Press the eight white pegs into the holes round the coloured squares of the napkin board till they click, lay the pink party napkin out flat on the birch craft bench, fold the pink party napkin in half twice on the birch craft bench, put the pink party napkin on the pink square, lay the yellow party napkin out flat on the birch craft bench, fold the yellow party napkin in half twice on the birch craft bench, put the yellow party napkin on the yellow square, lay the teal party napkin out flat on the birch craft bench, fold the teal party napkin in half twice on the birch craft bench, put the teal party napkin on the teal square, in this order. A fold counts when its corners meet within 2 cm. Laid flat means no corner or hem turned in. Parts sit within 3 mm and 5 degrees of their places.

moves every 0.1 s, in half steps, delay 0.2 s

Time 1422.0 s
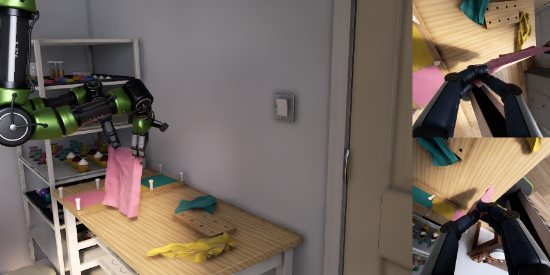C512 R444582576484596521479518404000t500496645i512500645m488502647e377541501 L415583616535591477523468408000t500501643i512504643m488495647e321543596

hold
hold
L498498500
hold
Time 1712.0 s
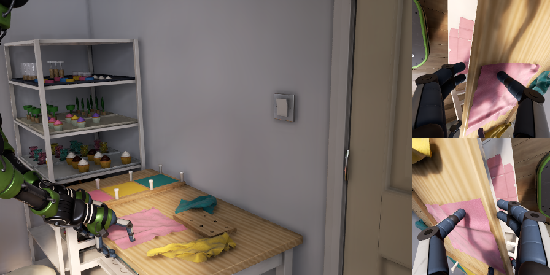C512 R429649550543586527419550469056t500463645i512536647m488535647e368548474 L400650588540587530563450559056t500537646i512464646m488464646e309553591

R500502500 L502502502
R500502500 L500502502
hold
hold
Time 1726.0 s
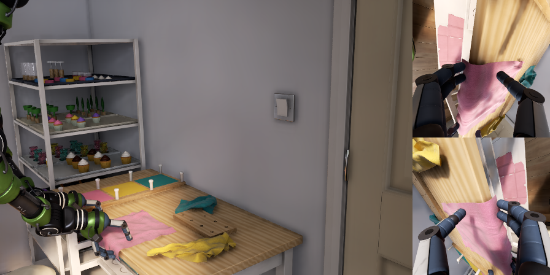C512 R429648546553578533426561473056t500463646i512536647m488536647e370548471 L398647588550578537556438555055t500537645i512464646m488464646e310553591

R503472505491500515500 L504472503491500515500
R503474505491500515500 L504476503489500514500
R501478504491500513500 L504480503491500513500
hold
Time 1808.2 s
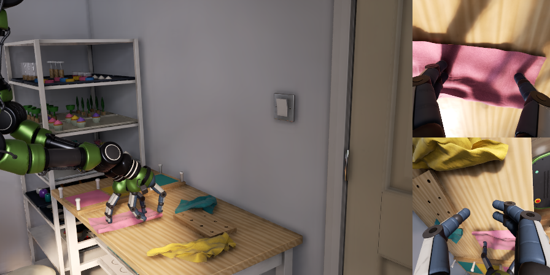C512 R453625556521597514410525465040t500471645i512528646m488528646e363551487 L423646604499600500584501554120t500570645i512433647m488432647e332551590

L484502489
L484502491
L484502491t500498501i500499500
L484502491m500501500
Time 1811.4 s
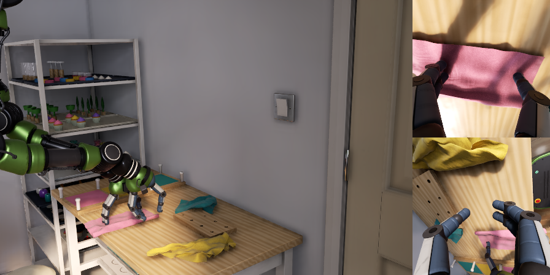C512 R453624556522597514410525465040t500471645i512528646m488528646e363551487 L421646602500600500582500557119t500568646i512432647m488432646e329552590

L512502511t500501500
L510502510
L509502508500498500500
L507502507
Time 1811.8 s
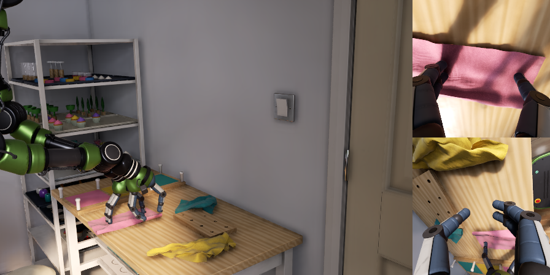C512 R453624556522597514410525465040t500471645i512528646m488528646e363551487 L423646604500600500581500558120t500569645i512432646m488432646e332551590

Li500502501
L502502502t500500501
hold
hold
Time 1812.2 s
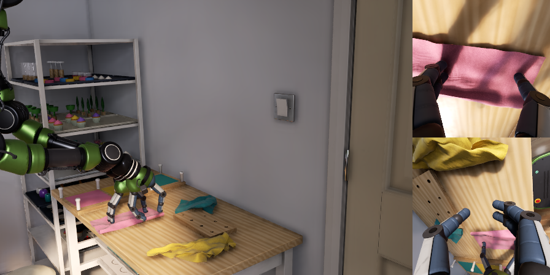C512 R453624556522597514410525465040t500471645i512528646m488528646e363551487 L425646605500600500581500559120t500569645i512432646m488432646e334551590

hold
L496484499t500498500i500504500m500503500
L490470498500500500500t500490500i500511500m500511500
L474458495500496492500t500489500i500512500m500512500
L457458491500492482500t500490499i500511500m500512500
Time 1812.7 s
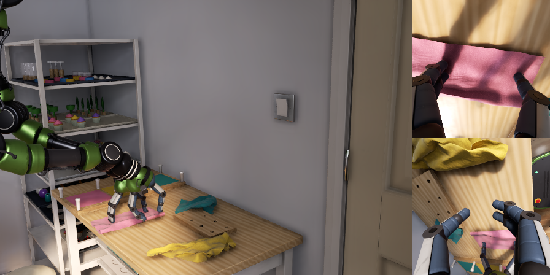C512 R453625556521597514410525465040t500471645i512528646m488528646e363551487 L425645605500600500581500559117t500568646i512435647m488434647e334551590

L435464489499490473500t500490499i500511500m500512500
L423470487498490469500t500490500i500512500m500512500
L415474485499488465500t500488500i500511500m500512500
L414474483499488465500t500488500i500512500m500512500
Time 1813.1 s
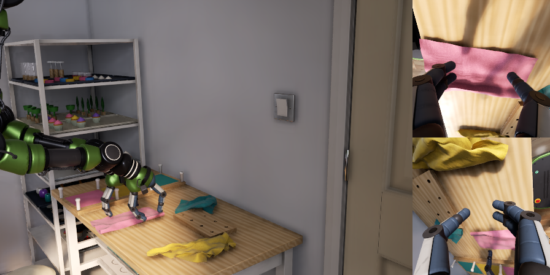C512 R453625556521597514410525465040t500471645i512528646m488528646e363551487 L418639604510599500578492562089t500555645i512449647m488449647e321553589

L414476481499488465500t500489500i500512500m500512500
L418478480499488465500t500488500i500512500m500512500
L430482482498490469500t500488500i500510500m500506500
L445486487499492475500t500495500i500505500m500505500
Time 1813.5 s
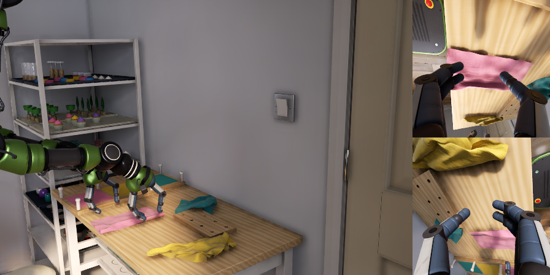C512 R453624556522597514410525465040t500471645i512528646m488528646e363551487 L404634601529596501570478567061t500541646i512463647m488463647e299552589

L467490491t500495500i500504500m500504500
L482494497500498492500t500493499i500506499m500506499
Lt500480494i500516496m500515496
L498500500t500494499i500504499m500504499
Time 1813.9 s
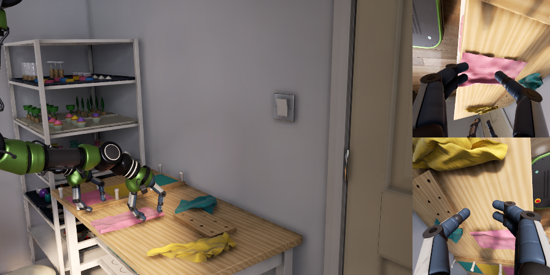C512 R453624556522597514410525465040t500471645i512528646m488528646e363551487 L396632599541591502564469570046t500533646i512470647m488469647e285549591

Lt500504501i500496501m500497501
hold
hold
hold
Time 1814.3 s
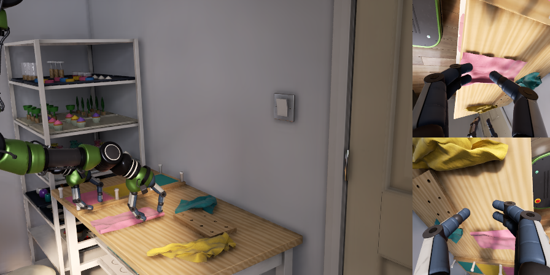C512 R453624556522597514410525465040t500471645i512528646m488528646e363551487 L396632599542591502564469571034t500526645i512475646m488474646e284549591

L498502498
hold
hold
hold
hold
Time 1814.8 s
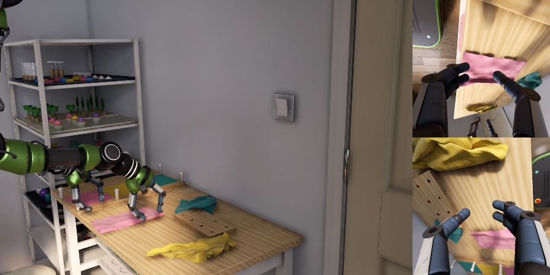C512 R453624556522597514410525465040t500471645i512528646m488528646e363551487 L396632599542591502564469571041t500530645i512471647m488471646e284549591

R500498498500500498500
R505496497503502496500
R511492496504504493500
R517486495506506489500
R522480494509508485500
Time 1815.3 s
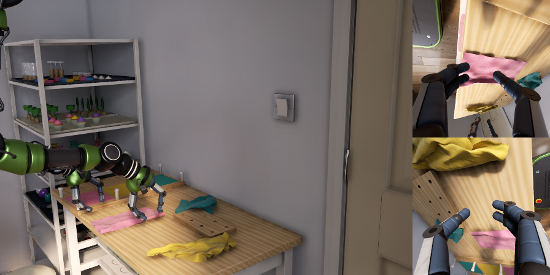C512 R453624556523596515410526466040t500471645i512528646m488528646e363551487 L396632599542591502564469571041t500530645i512471647m488471646e284549591

R526476493512508482500
R527470495514506478500
R527466497517504475500
R524462501519502475500
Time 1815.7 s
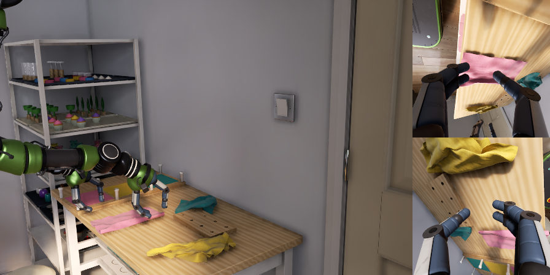C512 R457621555531593518411536471040t500471645i512528646m488528646e362550486 L396632599542591502564469571041t500530645i512471647m488471646e284549591

R517460505519498475500
R510460510521492478500
R500466512520488482500
R489472516519484487500
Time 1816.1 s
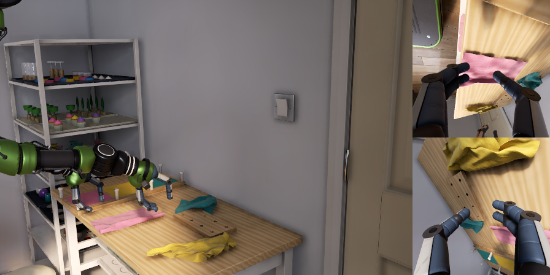C512 R462614556544585528417551476040t500471645i512528646m488528646e359550485 L396632599542591502564469571041t500530645i512471647m488471646e284549591

R476480516516480493500
R464490515512478500500
R455500511509478506500
R450510506506478511500
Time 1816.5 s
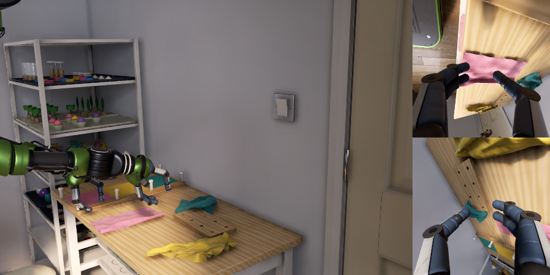C512 R460610559547579541423559474040t500471645i512528646m488528646e356549483 L396632599542591502564469571041t500530645i512471647m488471646e284549591

R445520497503480517500
R445526491498484520500
R444532485493488525500
R447534477491492527500
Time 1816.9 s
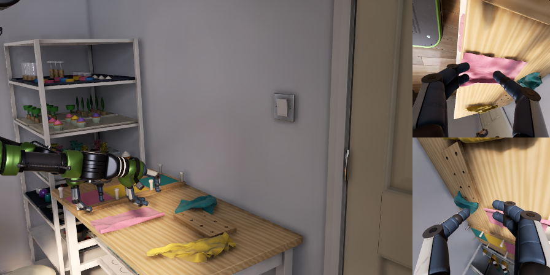C512 R451612560536580549423555467040t500471645i512528646m488528646e351547482 L396632599542591502564469571041t500530645i512471647m488471646e284549591

R452534472489496524500
R459532471489500522500
R465528471490502520500
R472522474491502516500
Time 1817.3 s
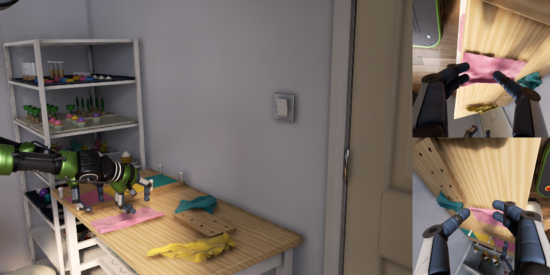C512 R442618557522586546418542461040t500471645i512528646m488528646e348546481 L396632599542591502564469571041t500530645i512471647m488471646e284549591

R480516480493502513500
R486510487
R493506493497500504500
hold
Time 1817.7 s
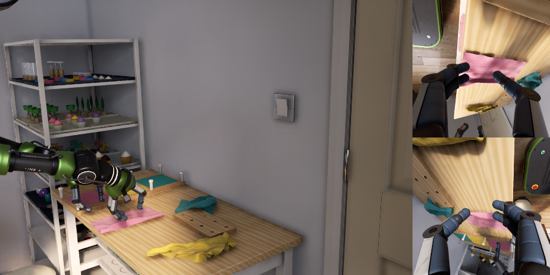C512 R438622552515590541414532460040t500471645i512528646m488528646e346545481 L396632599542591502564469571041t500530645i512471647m488471646e284549591

R498500498
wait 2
R498500502498494500500
R495502505494486499500
R494504509493478496500
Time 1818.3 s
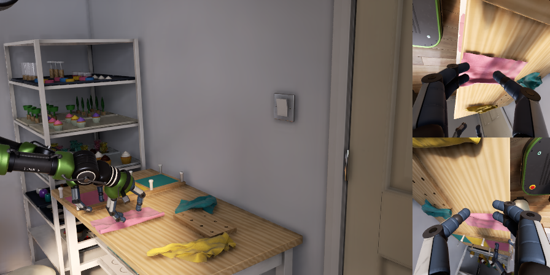C512 R437622552514590540414531459040t500471645i512528646m488528646e346545481 L396632599542591502564469571041t500530645i512471647m488471646e284549591

R493506513491472494500
R491506515491468494500
R491504515489466494500
R491504515489464494500
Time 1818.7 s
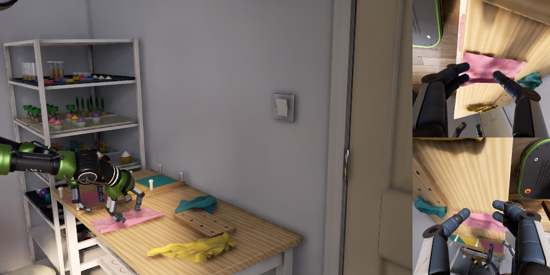C512 R436623553511592538419531449040t500471645i512528646m488528646e347545482 L396632599542591502564469571041t500530645i512471647m488471646e284549591

R491506515489464496500
R491506515489466496500
R491504515489466496500
R491504515489466494500
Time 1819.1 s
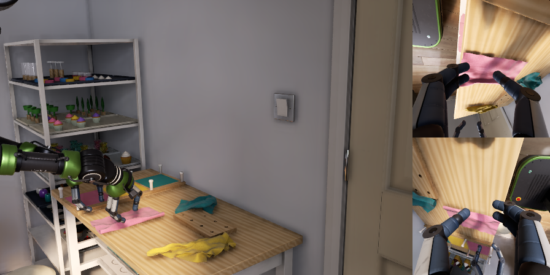C512 R435624555507594534433530432040t500471645i512528646m488528646e349547483 L396632599542591502564469571041t500530645i512471647m488471646e284549591

R491504516489464494500
R491506516489464494500
R489506514489466496500
R491506515489466496500
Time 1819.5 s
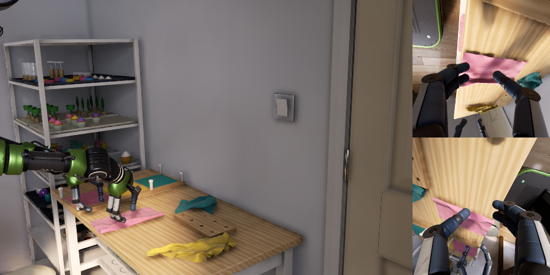C512 R433625558504596529448527419040t500471645i512528646m488528646e353548484 L396632599542591502564469571041t500530645i512471647m488471646e284549591

R491506513489466496500
R489506514489466496500
R489506514491466494500
R487508516491466496500
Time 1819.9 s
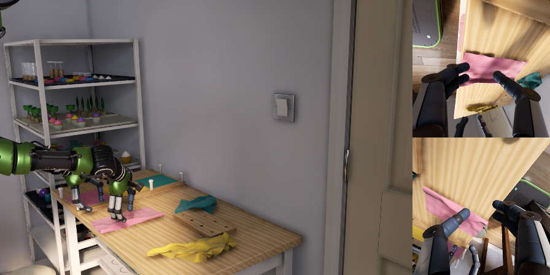C512 R432626560502597522467522408040t500471645i512528646m488528646e356549486 L396632599542591502564469571041t500530645i512471647m488471646e284549591

R484510517491464496500
R482512521491464496500
R479514522493464496500
R479516524492464498500
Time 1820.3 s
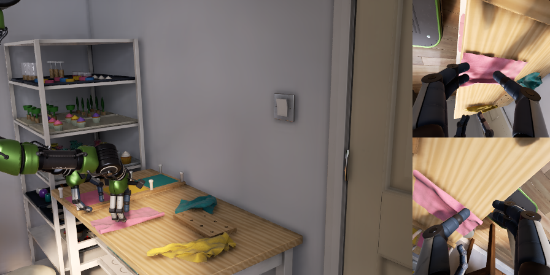C512 R429628563501599517486517402040t500471645i512528646m488528646e360550487 L396632599542591502564469571041t500530645i512471647m488471646e284549591

R479516524492464498500
R478516526492464498500
R478516526492464498500
R478516526492464498500
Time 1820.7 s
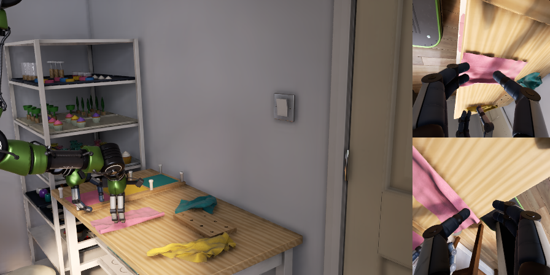C512 R426630566500599512508512401040t500471645i512528646m488528646e365551489 L396632599542591502564469571041t500530645i512471647m488471646e284549591

R477514526492464498500
R477514524492464498500
R479514524492466498500
R477516524492466498500
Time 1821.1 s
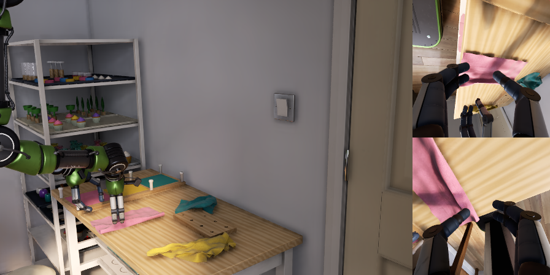C512 R422633571499600507528507404040t500471645i512528646m488528646e370552492 L396632599542591502564469571041t500530645i512471647m488471646e284549591

R479514524492466498500
R482512521494470499500
R484508517496476499500
hold
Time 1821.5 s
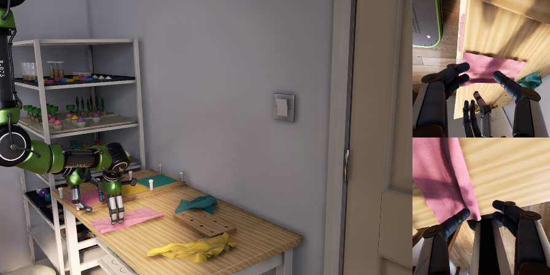C512 R419636575499600502547502412040t500471645i512528646m488528646e375553496 L396632599542591502564469571041t500530645i512471647m488471646e284549591

R493502505
R498500502500498500500
hold
hold
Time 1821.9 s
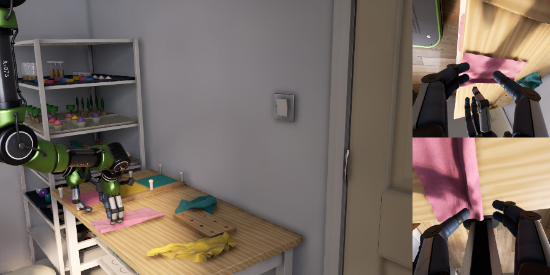C512 R417637577500600500556500417040t500471645i512528646m488528646e377553498 L396632599542591502564469571041t500530645i512471647m488471646e284549591

hold
hold
hold
R500500498
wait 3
R498500500t500492500i500508500m500508500
R495504503500498500500
R493506505500496500500
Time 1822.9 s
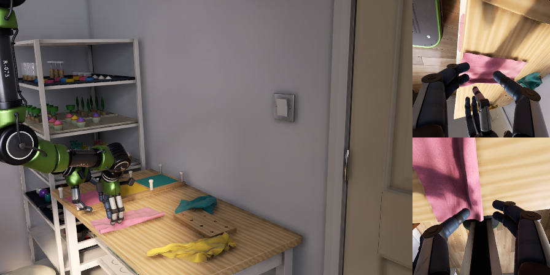C512 R417637577500600500556500417040t500471645i512528646m488528646e377553498 L396632599542591502564469571041t500530645i512471647m488471646e284549591

R493508507
R491510504500496500500
R491510504t500499500
R491510504500496500500
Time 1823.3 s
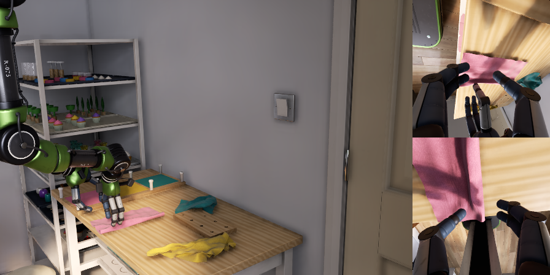C512 R416638578500600500558500418055t500464645i512536646m488535646e378553499 L396632599542591502564469571041t500530645i512471647m488471646e284549591

R493512505
R495514505
R495514503500498498500
R497512504
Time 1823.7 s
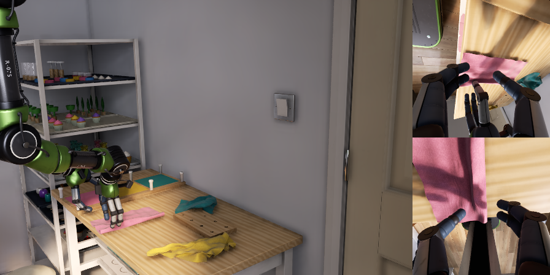C512 R415641579500600500559500419056t500463645i512536646m488536646e378553500 L396632599542591502564469571041t500530645i512471647m488471646e284549591

R498512500
R500512500
R500512498
R498512498
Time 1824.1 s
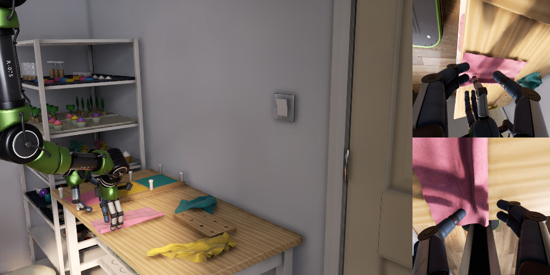C512 R415643580500600500560500420056t500463645i512536646m488536646e379553501 L396632599542591502564469571041t500530645i512471647m488471646e284549591

R498512498
hold
hold
hold
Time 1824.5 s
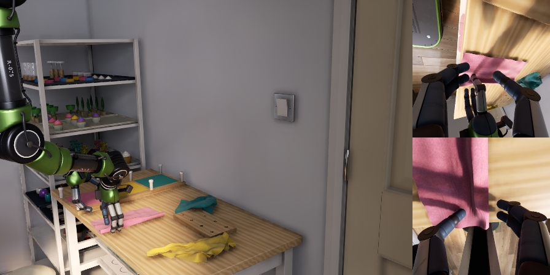C512 R415645580500600500560500420056t500463645i512536646m488536646e380553502 L396632599542591502564469571041t500530645i512471647m488471646e284549591

hold
R501500496
R504500493
R506500489
R509500487
R509500485
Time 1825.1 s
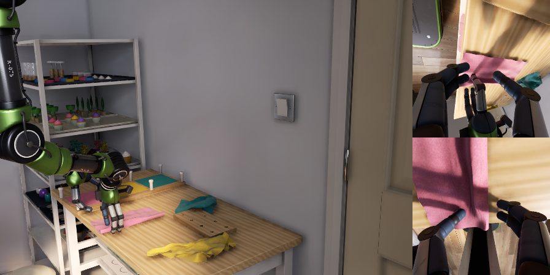C512 R415645579500600500560500420056t500463645i512536646m488536646e380553502 L396632599542591502564469571041t500530645i512471647m488471646e284549591

R511500486
R509500485
R511500488
R509500485
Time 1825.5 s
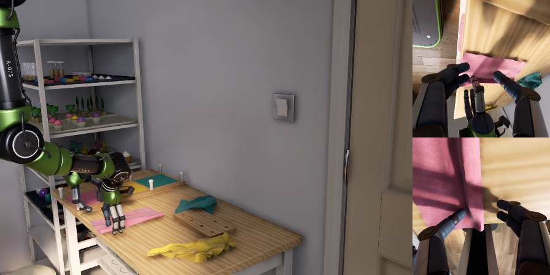C512 R417645577500600500560500420056t500463645i512536646m488536646e379553501 L396632599542591502564469571041t500530645i512471647m488471646e284549591

R511500488
R509500487500500502500
R508498491
hold
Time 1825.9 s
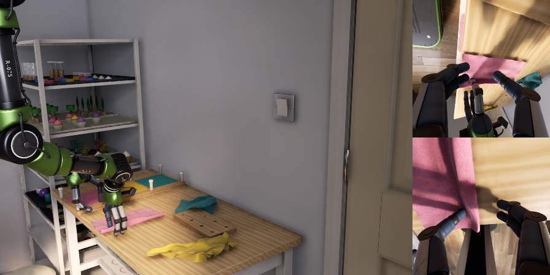C512 R419646575500600500560500420056t500463645i512536646m488536646e379553501 L396632599542591502564469571041t500530645i512471647m488471646e284549591

R501498496
hold
hold
hold
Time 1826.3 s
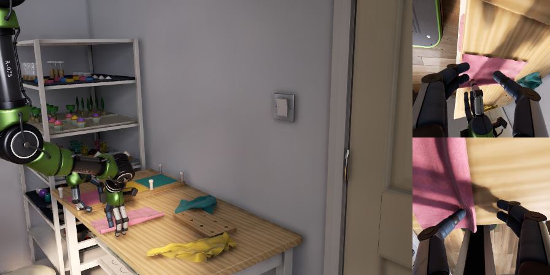C512 R420645574499600500560500420056t500463645i512536646m488536646e379553501 L396632599542591502564469571041t500530645i512471647m488471646e284549591

R501500496
R501498494
R504498491
R506496489500500498500
R509496487
R507496487
